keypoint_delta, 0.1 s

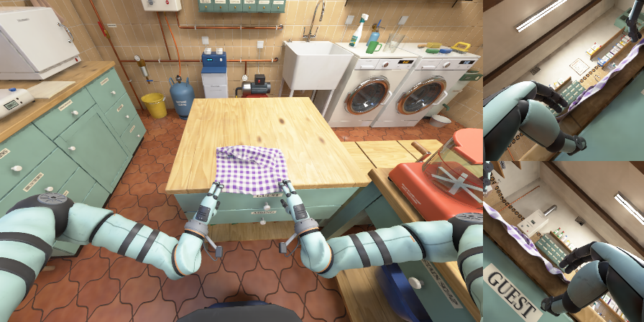R 143 473 291, -19 55 81, -13 -84 53, 52, tips 12 8 105, 18 72 106, 3 72 106. L -69 473 283, 24 55 80, -16 84 -52, 51, tips 13 -7 105, 18 -71 105, 3 -71 105. Base. Head -3 34. Camera 1285, 1 73 68, 100 -1 0

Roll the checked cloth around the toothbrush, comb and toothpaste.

R498499511499498499500507496t500500500i500499500m500499500 L502497511497502496496512495i500500500m500500500 E500501
